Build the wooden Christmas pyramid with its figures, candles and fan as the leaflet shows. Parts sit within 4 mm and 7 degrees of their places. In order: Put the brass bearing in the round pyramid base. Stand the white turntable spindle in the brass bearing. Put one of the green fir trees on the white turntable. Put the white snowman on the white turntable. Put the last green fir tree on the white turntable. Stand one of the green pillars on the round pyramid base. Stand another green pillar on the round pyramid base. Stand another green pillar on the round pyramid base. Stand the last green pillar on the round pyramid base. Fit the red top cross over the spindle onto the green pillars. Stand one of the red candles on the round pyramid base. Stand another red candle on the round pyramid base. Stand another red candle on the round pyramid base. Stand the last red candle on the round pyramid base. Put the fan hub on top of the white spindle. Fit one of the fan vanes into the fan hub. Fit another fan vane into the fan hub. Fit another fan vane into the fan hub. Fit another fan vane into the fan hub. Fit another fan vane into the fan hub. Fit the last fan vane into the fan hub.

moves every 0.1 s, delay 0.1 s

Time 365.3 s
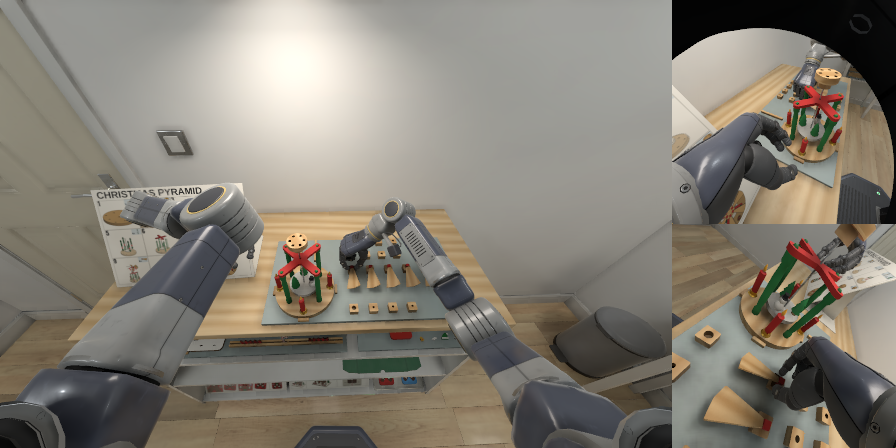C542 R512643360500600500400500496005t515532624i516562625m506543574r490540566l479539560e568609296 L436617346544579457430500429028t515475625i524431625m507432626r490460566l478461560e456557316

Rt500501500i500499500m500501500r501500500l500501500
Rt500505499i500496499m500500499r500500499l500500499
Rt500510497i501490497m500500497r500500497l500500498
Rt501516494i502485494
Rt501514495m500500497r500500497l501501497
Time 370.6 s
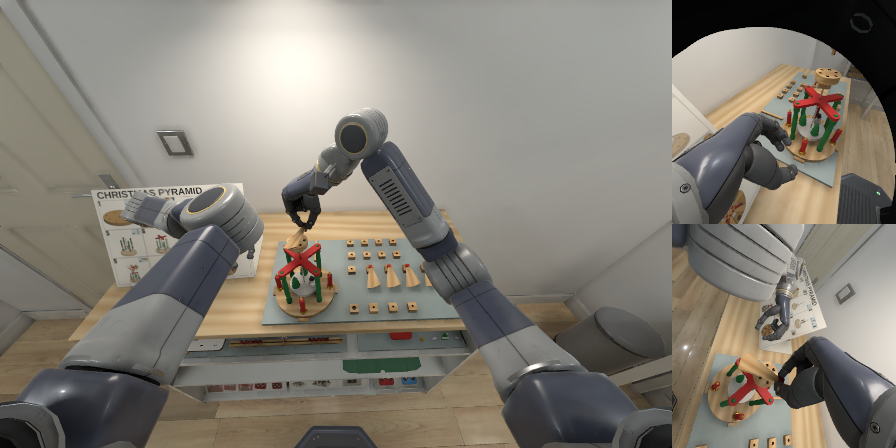C542 R480583343500600499408501539000t515537623i516557624m507545563r489543556l478542551e554586311 L437617346544579457430500429028t515475625i524431625m507432626r490460566l478461560e456557316

R486508489500505500500
R489506491
R493505494500502500500
R497502497500502500500
R500500499
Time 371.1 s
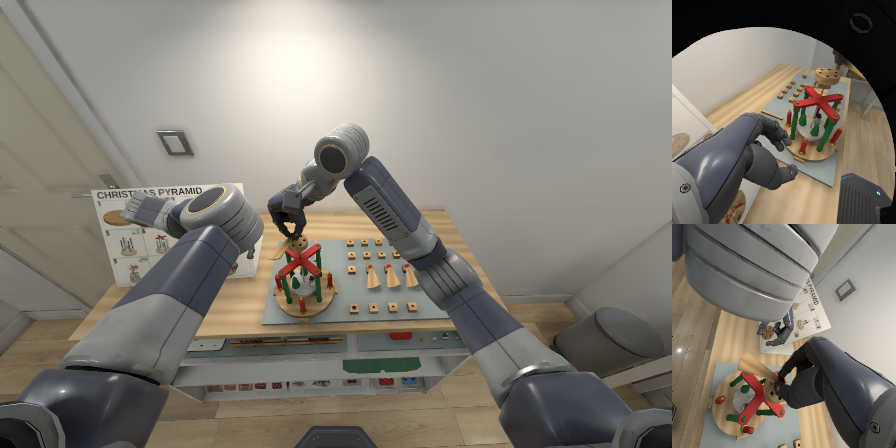C542 R474587339500600498411501545000t515537623i516557624m507545563r489543556l478542551e551589310 L437617346544579457430500429028t515475625i524431625m507432626r490460566l478461560e456557316

hold
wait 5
R502500498
hold
R501499499
hold
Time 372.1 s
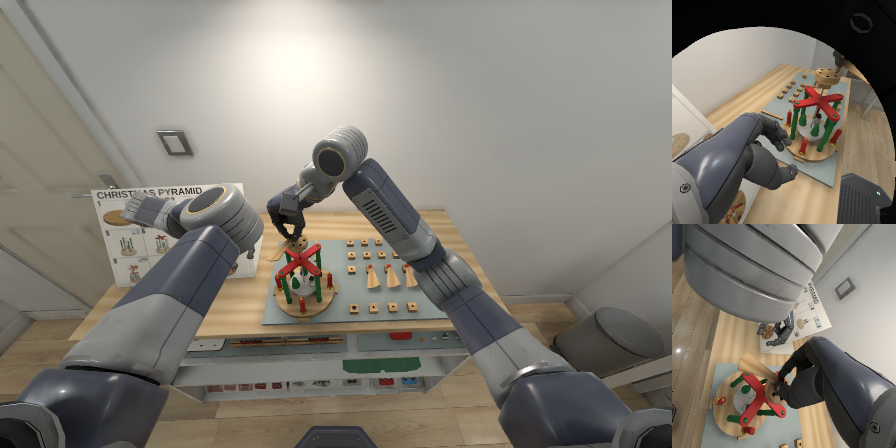C542 R474587339500600498411501546000t515537623i516557624m507545563r489543556l478542551e551589310 L437617346544579457430500429028t515475625i524431625m507432626r490460566l478461560e456557316

Rt503514495i502487495
hold
hold
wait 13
R501500499
R502501499500499500500
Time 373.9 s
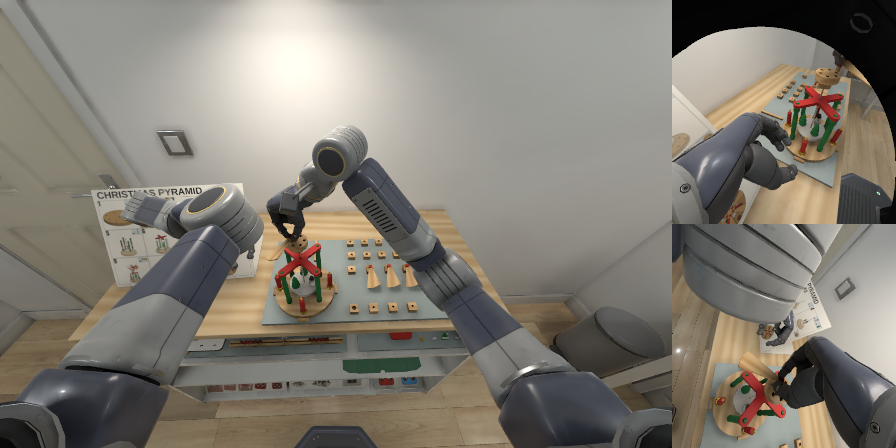C542 R474587339500600498411501546000t516537623i516557624m507545563r489543556l478542551e551589310 L437617346544579457430500429028t515475625i524431625m507432626r490460566l478461560e456557316

R502502499
R501503499501498501500
R501503498
R502502498500498501500
R501502498
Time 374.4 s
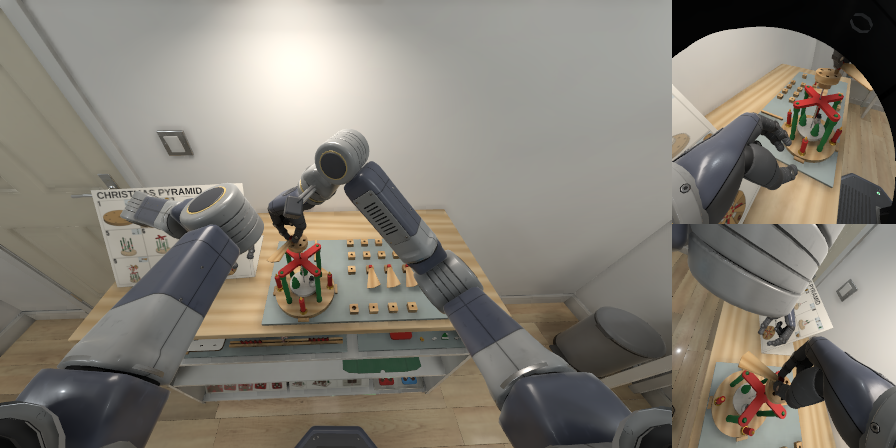C542 R474589339499600499410500544000t516537623i516557624m507545563r489543556l478542551e552590310 L437617346544579457430500429028t515475625i524431625m507432626r490460566l478461560e456557316

R501502499
hold
hold
hold
hold
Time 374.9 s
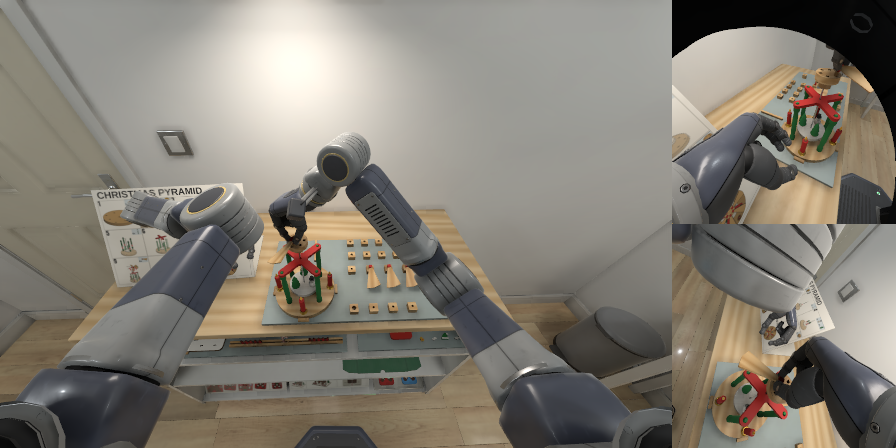C542 R474590339499600499409499542000t516537623i516557624m507545563r489543556l478542551e552591309 L437617346544579457430500429028t515475625i524431625m507432626r490460566l478461560e456557316

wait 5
R500499498
hold
hold
R500499499t501514495
hold
hold
hold
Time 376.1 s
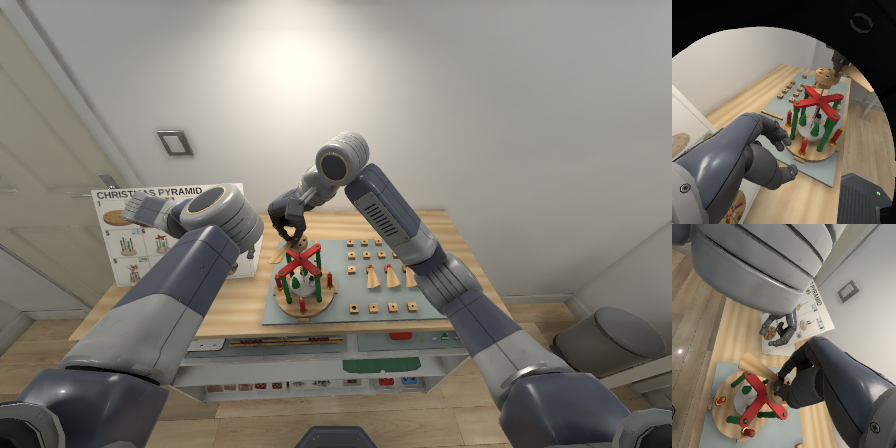C542 R474589339499600499409499542000t516537623i516557624m507545563r489543556l478542551e552591310 L437617346544579457430500429028t515475625i524431625m507432626r490460566l478461560e456557316

hold
hold
hold
hold
hold
hold
R501500498
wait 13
R501499498
hold
hold
R501500499
hold
R501501499
hold
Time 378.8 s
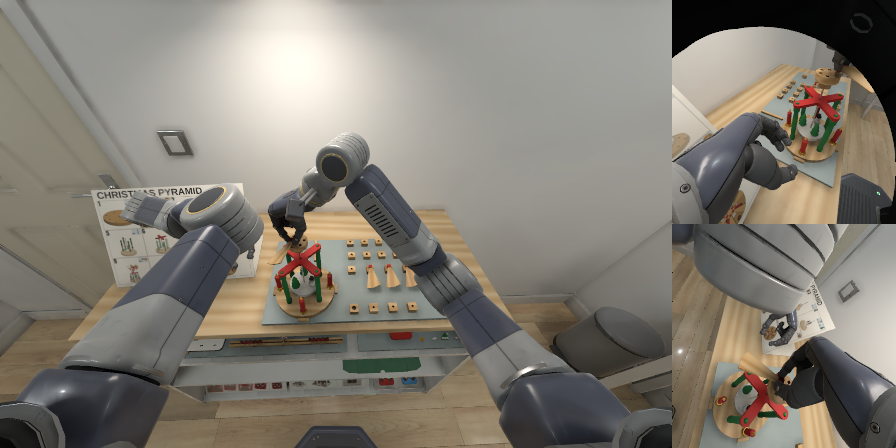C542 R474590339499600499409499542000t516537623i516557624m507545563r489543556l478542551e552591309 L437617346544579457430500429028t515475625i524431625m507432626r490460566l478461560e456557316

hold
R501500499
hold
hold
hold
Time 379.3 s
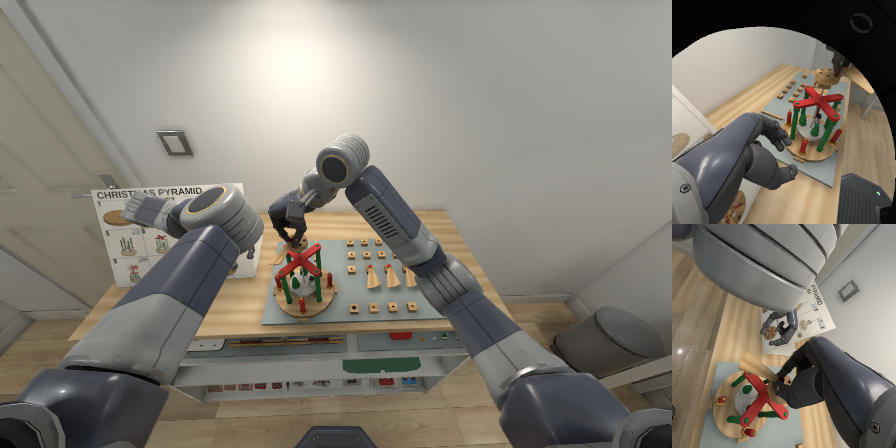C542 R474590339499600499409499542000t516537623i516557624m507545563r489543556l478542551e552591309 L437617346544579457430500429028t515475625i524431625m507432626r490460566l478461560e456557316

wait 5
R500500498
hold
R501501498
hold
R501501499
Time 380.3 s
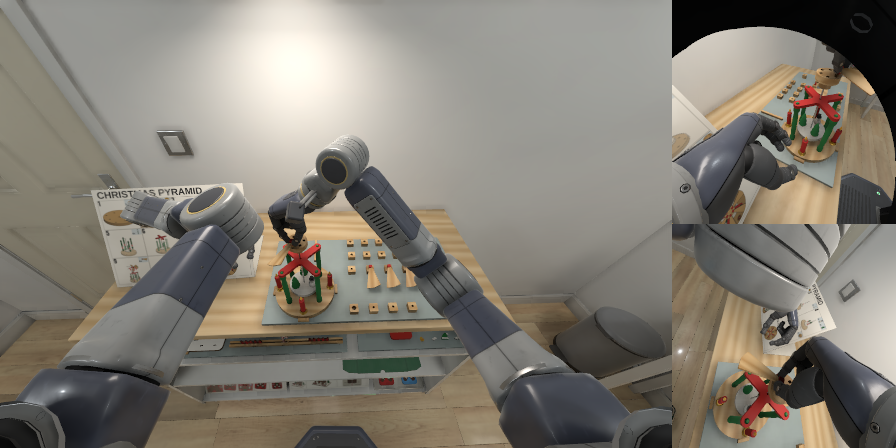C542 R474591339499600499409499542000t516537623i516557624m507545563r489543556l478542551e552592309 L437617346544579457430500429028t515475625i524431625m507432626r490460566l478461560e456557316

hold
R501501499
R501501499
R501500499501498500500
R502500499501496500500
